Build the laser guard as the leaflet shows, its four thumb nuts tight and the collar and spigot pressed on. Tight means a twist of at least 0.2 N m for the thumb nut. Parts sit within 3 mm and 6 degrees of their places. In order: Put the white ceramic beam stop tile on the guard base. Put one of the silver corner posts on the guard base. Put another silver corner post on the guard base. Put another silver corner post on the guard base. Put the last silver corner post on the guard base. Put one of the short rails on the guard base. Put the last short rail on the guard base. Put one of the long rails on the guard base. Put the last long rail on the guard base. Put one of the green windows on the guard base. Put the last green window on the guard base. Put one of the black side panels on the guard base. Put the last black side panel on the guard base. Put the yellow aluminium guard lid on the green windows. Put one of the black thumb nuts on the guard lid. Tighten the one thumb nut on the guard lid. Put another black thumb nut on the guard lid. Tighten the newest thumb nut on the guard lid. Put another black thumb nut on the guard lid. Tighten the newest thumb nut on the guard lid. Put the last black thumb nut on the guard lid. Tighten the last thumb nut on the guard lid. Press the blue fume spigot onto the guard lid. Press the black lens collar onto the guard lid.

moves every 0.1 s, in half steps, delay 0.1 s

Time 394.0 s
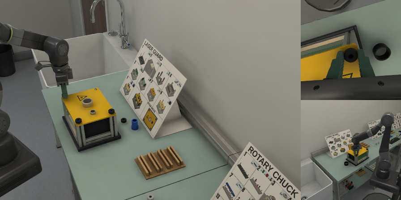C535 R402727586501600500486500599025e346610540

R496502501500604500500
R496502501501602502500
R497502503501602502500
R497502503500604500500
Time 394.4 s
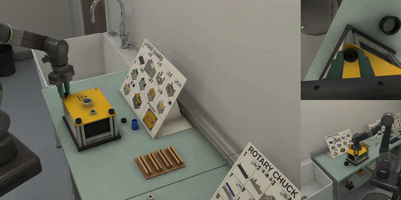C535 R402728586501600500550500586025e346610540

R499502503500604500500
R499502503502602499500
R499502503502602499500
R499502504502604499500
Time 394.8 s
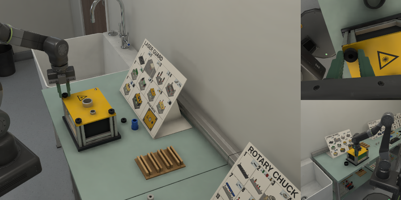C535 R402728585500600499598500518025e346610540

R499502504502604499500
R501502504502602499500
R501502504502602499500
R501502504502604499500
